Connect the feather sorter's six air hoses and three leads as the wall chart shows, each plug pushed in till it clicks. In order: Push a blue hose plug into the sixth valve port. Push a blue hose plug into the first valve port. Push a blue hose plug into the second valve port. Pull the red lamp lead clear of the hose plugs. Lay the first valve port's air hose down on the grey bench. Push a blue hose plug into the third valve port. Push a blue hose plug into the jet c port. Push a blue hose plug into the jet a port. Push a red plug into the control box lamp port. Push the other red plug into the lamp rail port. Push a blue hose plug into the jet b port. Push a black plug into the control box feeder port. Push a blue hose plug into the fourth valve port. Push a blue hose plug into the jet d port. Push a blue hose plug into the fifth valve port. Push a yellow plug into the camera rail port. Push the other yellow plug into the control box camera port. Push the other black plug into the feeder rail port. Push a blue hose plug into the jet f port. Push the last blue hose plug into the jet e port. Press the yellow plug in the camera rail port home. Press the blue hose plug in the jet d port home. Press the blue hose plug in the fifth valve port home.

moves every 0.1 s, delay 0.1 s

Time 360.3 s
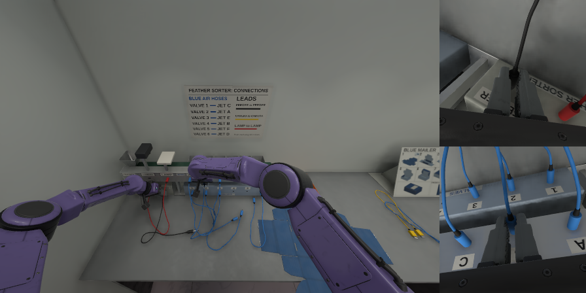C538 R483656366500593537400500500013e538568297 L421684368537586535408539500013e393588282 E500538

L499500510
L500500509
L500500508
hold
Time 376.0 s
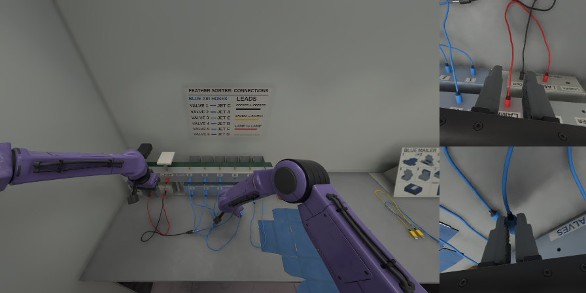C538 R523686344521593530418500557013e546566298 L432637336502599512400501509030e398536267 E500538

R500499510500484501500
R501499510500484500500
R501499511500485500500
R500500512500485500500
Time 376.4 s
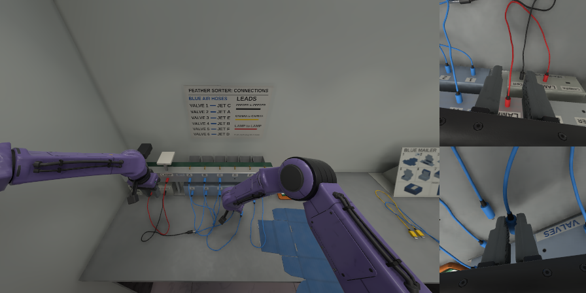C538 R523686348514593534408499539013e550565299 L432637336502599512400501509030e398536267 E500538

R499500513500485500500
R499500513500484500500e514506503
R500499514501484500500
R501499514501484500500
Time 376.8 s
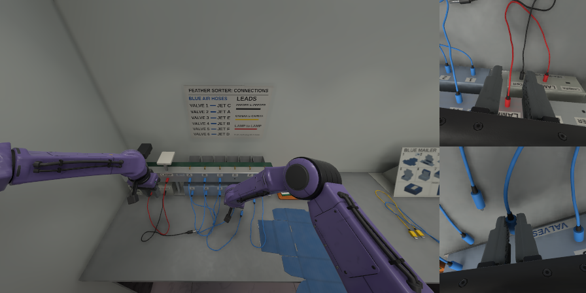C538 R523685353507593536402500520013e554567300 L432637336502599512400501509030e398536267 E500538

R500500517500485500500
R500500520500486500500
R501500522500490501500
R501500520
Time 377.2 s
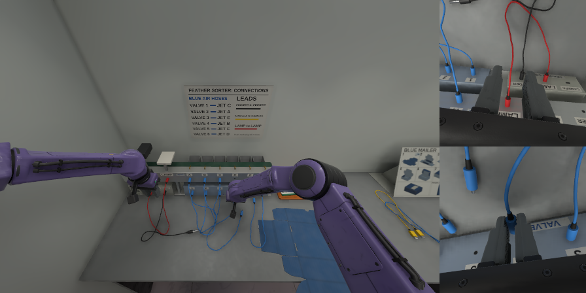C538 R523685360500593537400500501013e559570301 L432637336502599512400501509030e398536267 E500538

R501499517
R500499512
R500499508
hold
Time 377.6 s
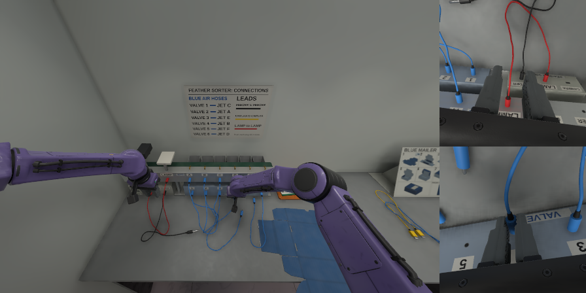C538 R523685366498593537400499499013e561574302 L432637336502599512400501509030e398536267 E500538

hold
hold
R499499501
R499499502
R499499503
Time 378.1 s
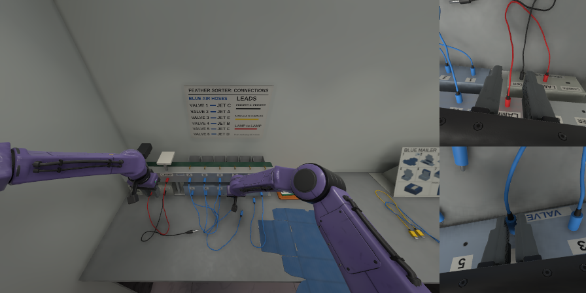C538 R523685367498593537400499499013e561575302 L432637336502599512400501509030e398536267 E500538

R499500503
hold
hold
hold
